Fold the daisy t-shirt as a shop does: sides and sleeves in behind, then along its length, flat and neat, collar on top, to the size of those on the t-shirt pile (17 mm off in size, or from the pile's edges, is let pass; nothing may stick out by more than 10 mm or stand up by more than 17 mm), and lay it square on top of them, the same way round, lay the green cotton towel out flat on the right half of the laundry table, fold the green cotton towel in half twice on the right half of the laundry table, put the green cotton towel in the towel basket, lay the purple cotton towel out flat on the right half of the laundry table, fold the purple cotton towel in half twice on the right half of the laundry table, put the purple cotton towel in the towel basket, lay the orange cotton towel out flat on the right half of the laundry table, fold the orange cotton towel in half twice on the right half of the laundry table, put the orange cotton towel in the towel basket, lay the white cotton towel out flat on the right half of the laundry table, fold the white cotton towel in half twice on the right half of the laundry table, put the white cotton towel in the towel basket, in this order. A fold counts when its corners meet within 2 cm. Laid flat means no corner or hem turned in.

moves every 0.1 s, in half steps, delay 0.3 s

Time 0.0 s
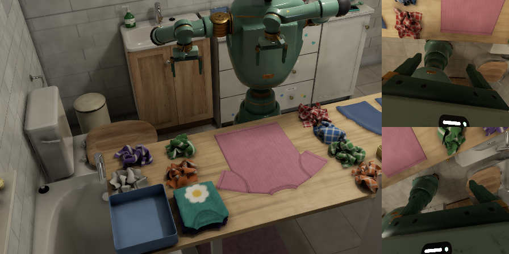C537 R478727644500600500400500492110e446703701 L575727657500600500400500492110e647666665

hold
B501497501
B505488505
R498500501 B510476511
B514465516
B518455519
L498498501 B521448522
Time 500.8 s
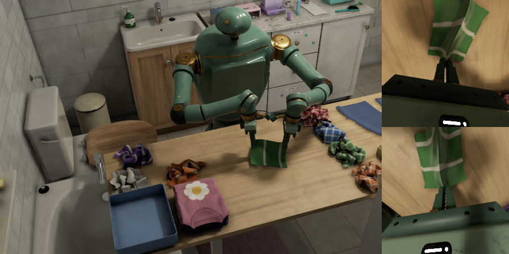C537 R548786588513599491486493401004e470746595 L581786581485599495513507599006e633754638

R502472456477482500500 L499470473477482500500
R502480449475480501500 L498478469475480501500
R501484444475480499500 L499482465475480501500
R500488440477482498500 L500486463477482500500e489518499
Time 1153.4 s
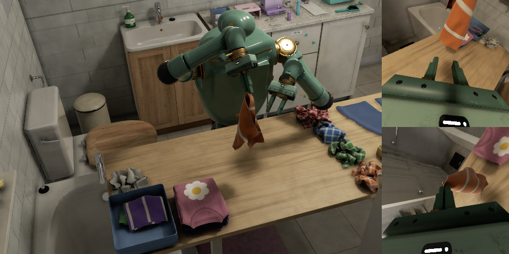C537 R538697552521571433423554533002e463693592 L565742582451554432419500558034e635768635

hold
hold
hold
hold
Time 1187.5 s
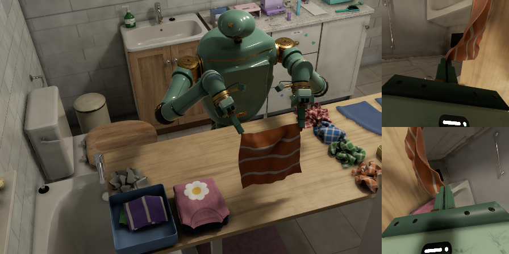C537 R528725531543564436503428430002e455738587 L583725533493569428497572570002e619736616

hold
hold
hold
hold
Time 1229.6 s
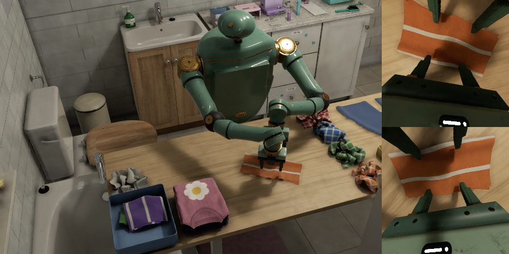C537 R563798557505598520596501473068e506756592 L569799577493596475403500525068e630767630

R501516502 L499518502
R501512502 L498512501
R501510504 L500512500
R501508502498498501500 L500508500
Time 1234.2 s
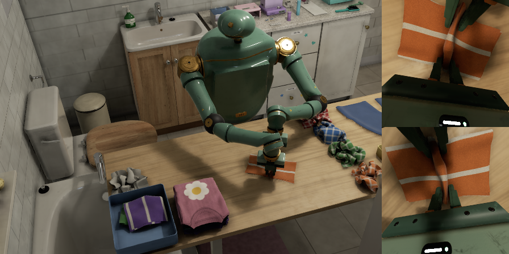C537 R563806558505598519597500474018e505761594 L568806578493597475403499525019e628772633

hold
R500502500500500500497 L501508502500500500497
L500508500502500499500
L501508502502500499497
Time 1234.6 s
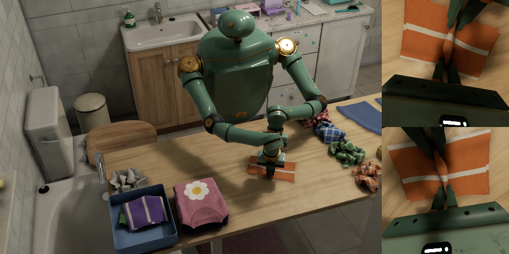C537 R563806558505598519597500474008e505761594 L569806578493597475403500525011e628772633

hold
R500504500500500500497
hold
R498502499
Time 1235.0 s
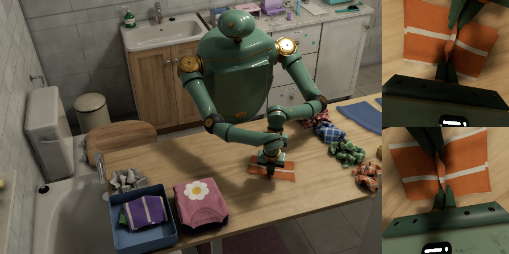C537 R563806558505598519597500474004e506761594 L569806578493597475403500525004e628772633

R500498500500502500505 L499502502
R500490500 L499496502
R498480501 L499486502
R496472501 L499476504e500492494
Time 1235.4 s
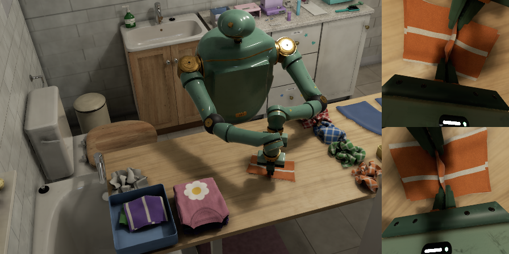C537 R563806558506598519597499474004e505762594 L569806578493596475403500525004e628772633

R498472501 L501472504
R500472500 L501474504
R500470500 L501474502
R498472501 L501472502
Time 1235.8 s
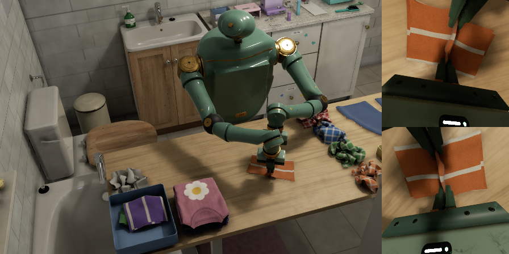C537 R563802558506598519596499474004e505761593 L568803578493597475403500525004e629770632

R498472499 L500472500
R498472499 L498476501
R498478501 L498482501
R498484501 L500484500
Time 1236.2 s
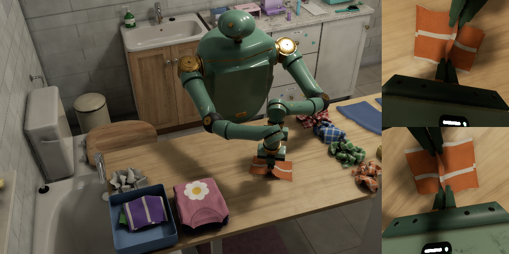C537 R563796558506598519596499474004e504758591 L569797578493597475403500525004e630767630

hold
hold
hold
R501490502 L501490502
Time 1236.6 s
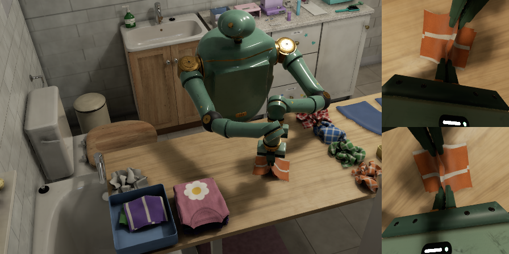C537 R563792557506598519596499474004e504755590 L568794578493597475403500525004e630764628

R499482504500502500500 L503478503500502500500
R499472504500504500500e490476488 L502468501500506500500
R499466502501506502500 L500462500500506500500
R498460501500510500500 L500460500500508500500e501478489
R496456499502512499500 L499458498500512500500e499478488
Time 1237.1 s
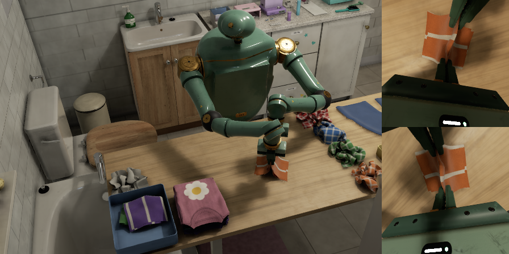C537 R563790558506598519596499473004e503754590 L569792578493597475403500525004e631762628

R488454493501520498500 L495452489499520498500e494474485
R480454487499526498500 L493452481499528498500
R474464482499530498500 L494462472499532498500
R474478480499532498500 L497474466497532497500
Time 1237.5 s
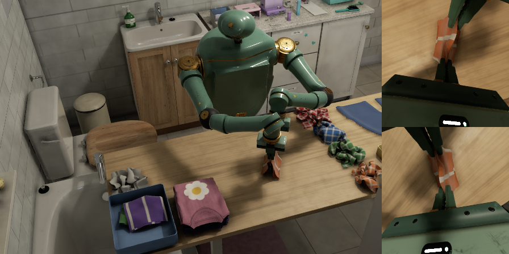C537 R563782558507598519594500467004e501748587 L569783578491597475405500532004e631757626

R476490482497532497500 L497488468497532497500
R479496483497532497500 L497496474497532497500
R481498483497532497500 L497500474495530497500
R483498482497532497500 L495500468495532497500e472518495
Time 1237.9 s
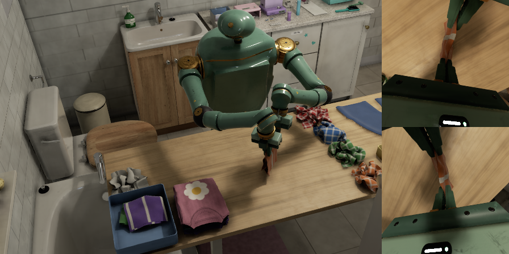C537 R558775554512598516585498447004e494744584 L568775572488597477415501552004e628753622

R480500479497532497500 L494500464495532497500
R475502478497532497500 L495500460495530495500
R473502476495532495500 L492500457495530495500
R472502475495530495500 L490500457495530497500
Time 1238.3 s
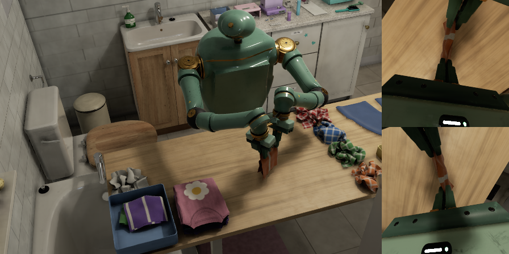C537 R553774550518598510570495429004e487745584 L567775565484596479429504571004e623755621

R478500479497524497500 L492500463495524497500
R486500485498516499500 L494498472495516497500
R492498494498510501500 L498498486498508499500
R498498499
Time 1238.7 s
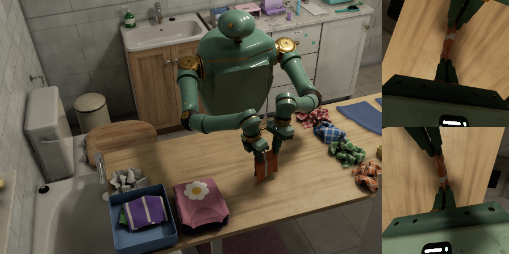C537 R548775545522597502551490415004e480747584 L565775556482596480448508585004e615755618

hold
hold
hold
hold
